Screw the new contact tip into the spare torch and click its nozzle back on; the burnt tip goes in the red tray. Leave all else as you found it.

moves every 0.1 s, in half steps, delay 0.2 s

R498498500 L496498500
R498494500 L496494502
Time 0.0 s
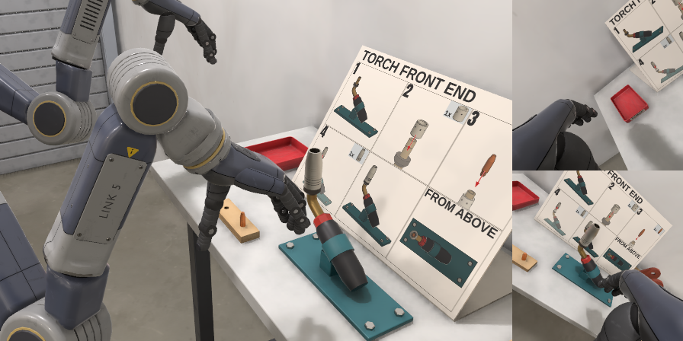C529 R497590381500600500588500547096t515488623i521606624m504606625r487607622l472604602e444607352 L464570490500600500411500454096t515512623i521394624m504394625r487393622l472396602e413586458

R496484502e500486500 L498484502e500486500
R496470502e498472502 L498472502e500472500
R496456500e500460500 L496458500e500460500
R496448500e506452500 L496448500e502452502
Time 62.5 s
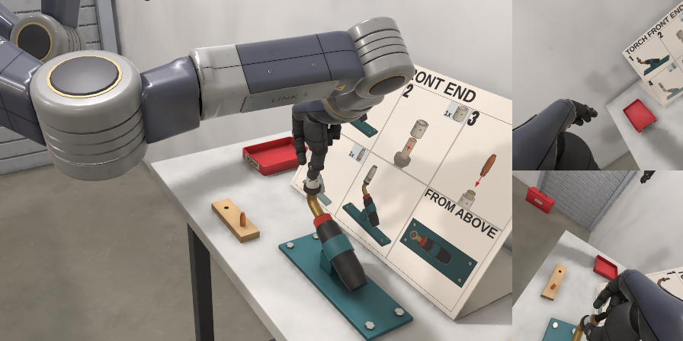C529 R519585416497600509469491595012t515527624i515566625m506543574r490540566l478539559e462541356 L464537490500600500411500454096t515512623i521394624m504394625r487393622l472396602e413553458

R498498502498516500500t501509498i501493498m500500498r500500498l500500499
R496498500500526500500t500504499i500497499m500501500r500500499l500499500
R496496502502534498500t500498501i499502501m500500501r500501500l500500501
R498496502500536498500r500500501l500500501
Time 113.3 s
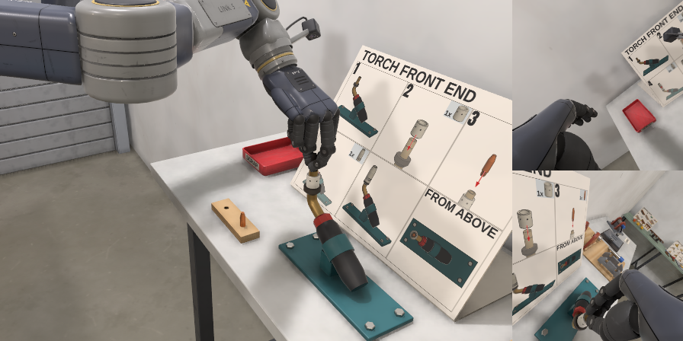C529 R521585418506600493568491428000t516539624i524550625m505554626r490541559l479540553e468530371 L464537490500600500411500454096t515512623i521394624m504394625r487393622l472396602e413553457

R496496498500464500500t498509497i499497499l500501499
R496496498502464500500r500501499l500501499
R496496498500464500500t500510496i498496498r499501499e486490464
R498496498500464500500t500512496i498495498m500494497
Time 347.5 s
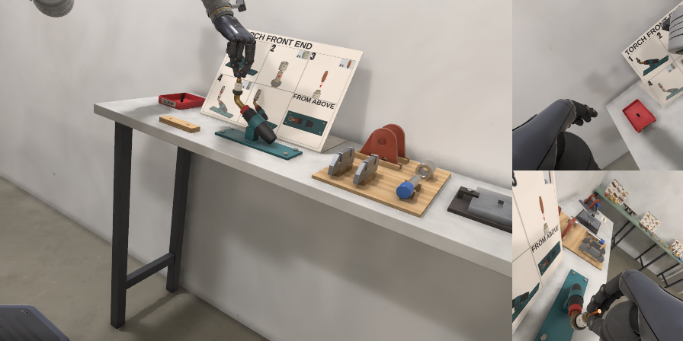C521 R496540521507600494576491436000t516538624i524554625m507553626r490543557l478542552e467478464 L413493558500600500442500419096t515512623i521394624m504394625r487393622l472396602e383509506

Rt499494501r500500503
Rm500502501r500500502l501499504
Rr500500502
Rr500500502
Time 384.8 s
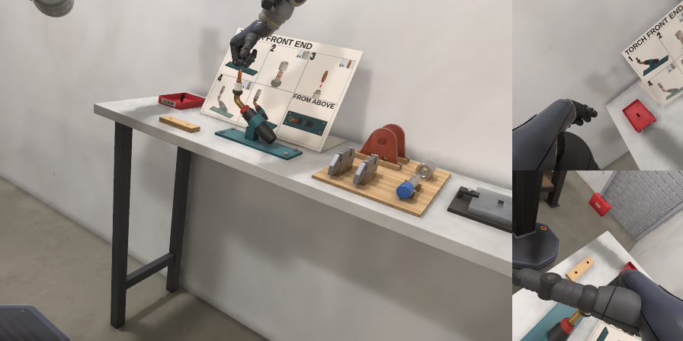C521 R500541519512599495407513534006t617513563i520533576m506535574r491533568l482534562e469487459 L412493558500600500442500419096t515512623i521394624m504394625r487393622l472396602e383509506

Rl502501500
R495498497l502501500
Rl502501501
R494500499l503500501
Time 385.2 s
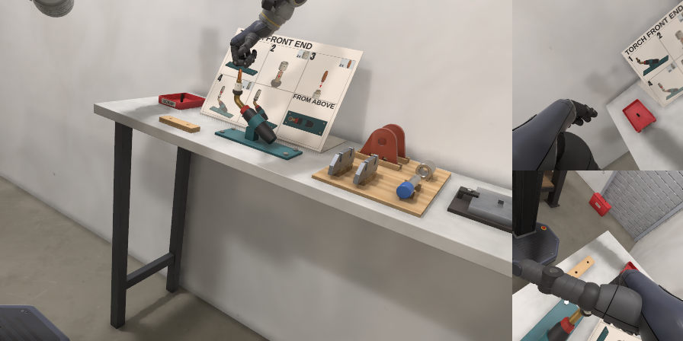C521 R500541519512599495407513534003t620516557i520533576m506535574r491533568l483536562e469487460 L413493558500600500442500419096t515512623i521394624m504394625r487393622l472396602e383509506

Rl503500501
hold
hold
R496504498
R497510496
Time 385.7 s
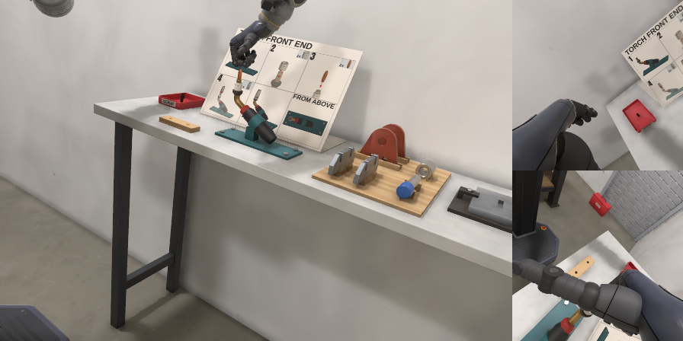C521 R500541519512599495407513534002t620517557i520533576m506535574r492532569l484536562e469488459 L413493558500600500442500419096t515512623i521394624m504394625r487393622l472396602e383509506

R496512495
R495512497
R494512499499504497500
R495514497499508497500m499501501e504502493
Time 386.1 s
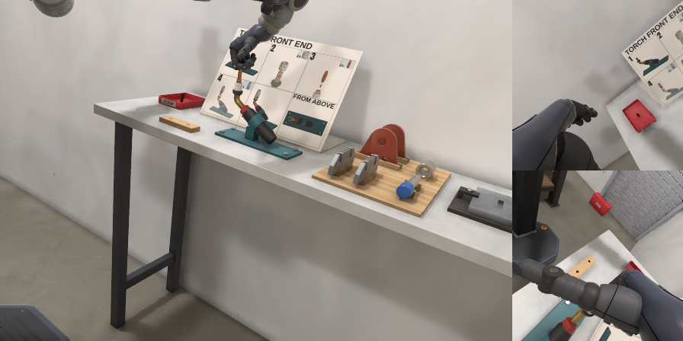C521 R500543519512599495407513534002t620517557i520533576m506535574r492532569l484536562e469489459 L413493558500600500442500419096t515512623i521394624m504394625r487393622l472396602e383509506

R496518495500514500500i500501502
R496522495500520500500i500502504m499502503
R497524494498528499500i500501504
R497528494498534499500m501501504
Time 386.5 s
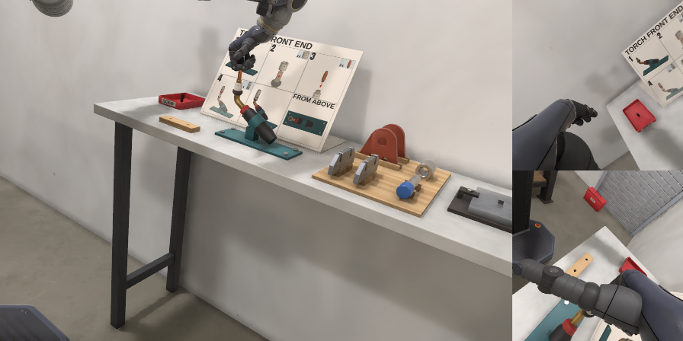C521 R499544519512599495410513542002t620517557i520532573m505534572r492532569l484536562e470489457 L412493558500600500442500419096t515512623i521394624m504394625r487393622l472396602e383509506

R497532494498538499500i499501504m501501504
R497534496496538498500m501501504
R498532495496536500500m501501504e502514461
R497528494497536501500m501501504
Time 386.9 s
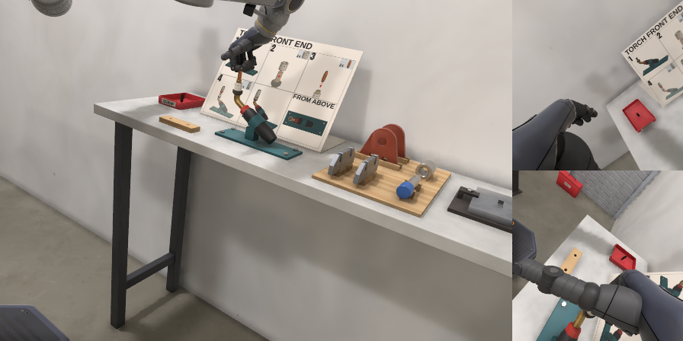C521 R498545518511599493421513560001t620517557i519531573m506535572r492532569l484536562e472491448 L412493558500600500442500419096t515512623i521394624m504394625r487393622l472396602e383509506

R497528494496538498500i501501504
R497528494496538500500m500501504
R497526494496538500500i501501504m499501504
R497526494496538500500i501501504e500504466
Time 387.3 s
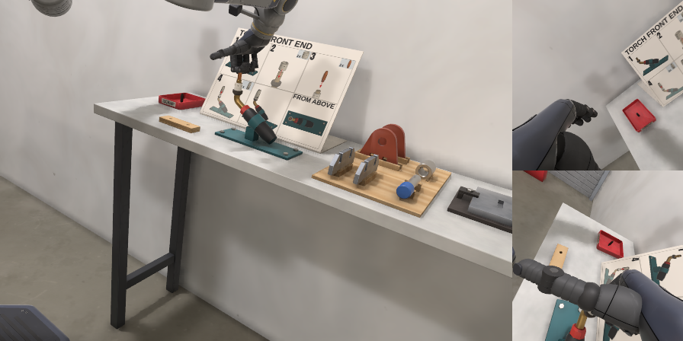C521 R498546518508599490444512582001t620517557i519531573m507535573r492532569l484536562e473493439 L412493558500600500442500419096t515512623i521394624m504394625r487393622l472396602e383509506

R497526494496536500500m499501504
R497526494496534500500m499501504
R497526494496522500500i500502503
hold
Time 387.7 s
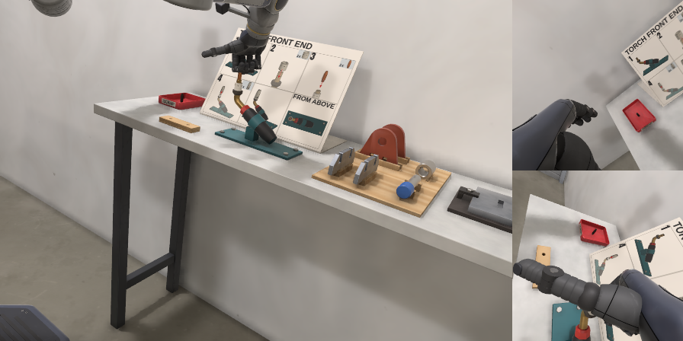C521 R497546518505599489465512593001t620517557i520530573m506535573r492532569l484536562e473492432 L412493558500600500442500419096t515512623i521394624m504394625r487393622l472396602e383509506

R498526495495502502500i499502503m500500503
Ri499502503m501500502
R498526495495502502500m501499502
R497526494495510502500m501499501
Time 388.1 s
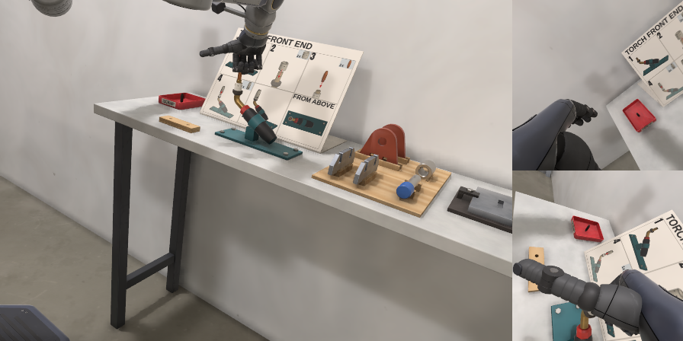C521 R497546517504599489474512596001t620517557i519531572m505536573r492532569l484536562e473492429 L412493558500600500442500419096t515512623i521394624m504394625r487393622l472396602e383509506

R497528494495520502500i500501504
R496526495495528502500i501501504m500499501
R496526495495534502500e499494488
R494526495495536502500i502501504m499499502e499490488
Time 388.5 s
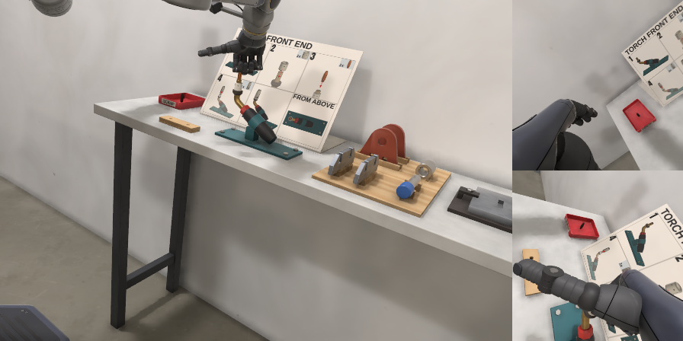C521 R497546518503599489484511598001t620517557i519530571m506535573r492532569l484536562e472492428 L412493558500600500442500419096t515512623i521394624m504394625r487393622l472396602e383509506

R494524495495538502500e499490488
R494524495495538502500m499500503e500486491
R494526495495538502500i499501504
R494526495495538504500m500501504
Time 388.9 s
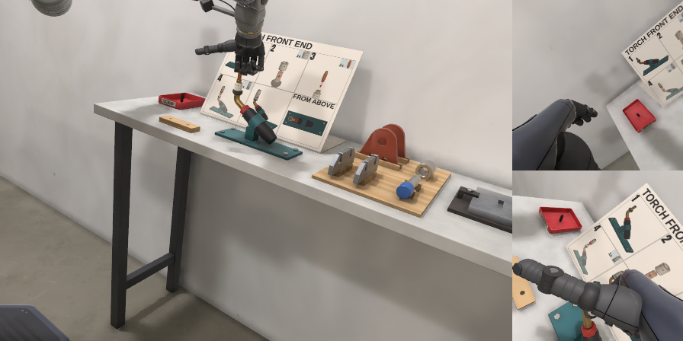C521 R496546518500599489511511599000t620517557i521529571m505535572r492532569l484536562e472489424 L412493558500600500442500419096t515512623i521394624m504394625r487393622l472396602e383509506

R492526494495538504500
R492524494496538503500i499502503m501501504
R492524494496536503500i499502503m501500503e502484510
R492526494495538504500i499502502m501499502e502486510
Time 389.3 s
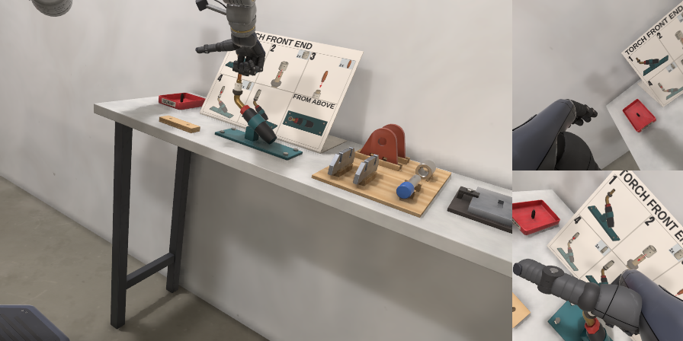C521 R495546518496599489538511592001t620517557i519529571m505536573r492532569l484536562e472485423 L412493558500600500442500419096t515512623i521394624m504394625r487393622l472396602e383509506

R493526496495538504500m501499501e502488514
R493526496495538504500i501502503
R493524496495538504500
R492524498495538504500i502501504
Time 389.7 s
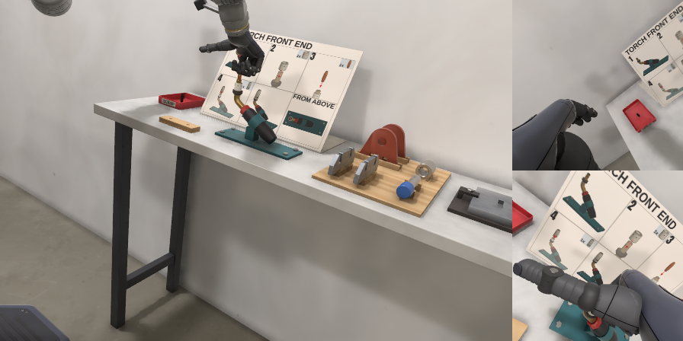C521 R495546518493599491561511578001t620517557i518529569m506536573r492532569l484536562e473480425 L412493558500600500442500419096t515512623i521394624m504394625r487393622l472396602e383509506

R492524498498538504500
R492524498498538504500e501498523
R494524499497538505500i500501504m500499501e501498528
R494524499497538505500i499501504e501500532
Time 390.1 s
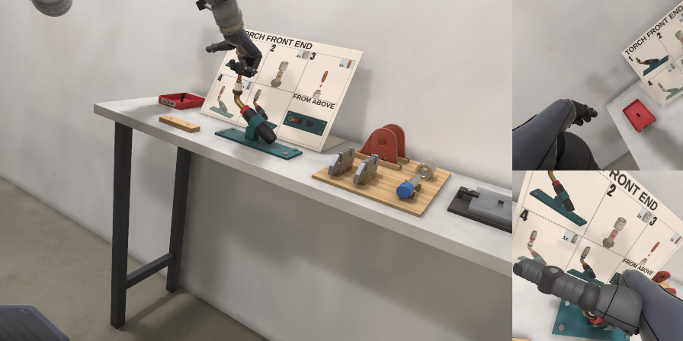C521 R494546519491599494580511559001t620517557i520529569m507537573r492532569l484536562e473478428 L412493558500600500442500419096t515512623i521394624m504394625r487393622l472396602e383509506

R492524498497540505500e501506528
R492524498497540505500i498501504m500499501e501512532
R494524499498538504500e500510530
R494524499498532504500i499501503m500499500
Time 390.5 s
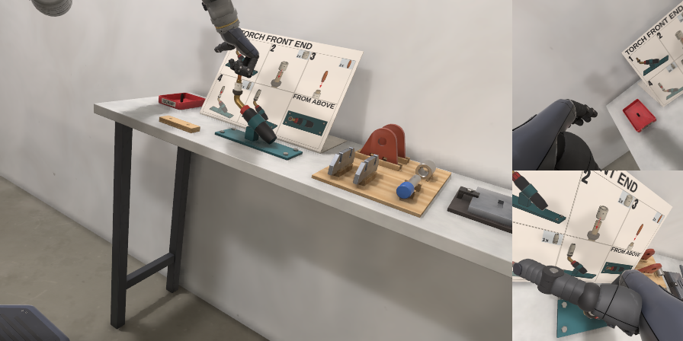C521 R494546519489599496593512534001t620517557i519528569m507538573r492532569l484536562e473476434 L412493558500600500442500419096t515512623i521394624m504394625r487393622l472396602e383509506

R494524499500526504500i501502503m500499501
Ri502502502
R495524497499506506500i502502501
Ri502502502
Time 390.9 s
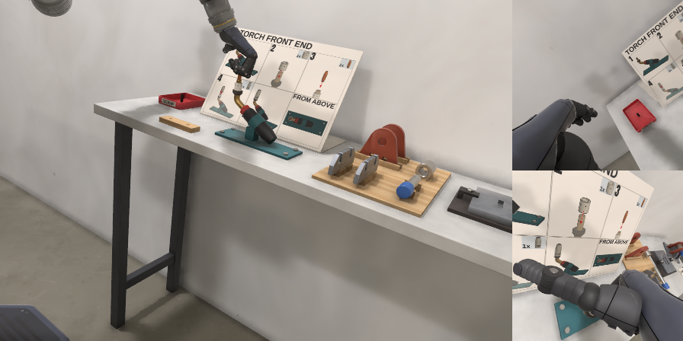C521 R494547520489599499598511515001t620517557i518528569m507538573r492532569l484536562e473476439 L412493558500600500442500419096t515512623i521394624m504394625r487393622l472396602e383509506

Rm500499501
R495524497498502504500i501501504
R494524499500510504500i500501504
R496524500500520504500i498501504m500499501
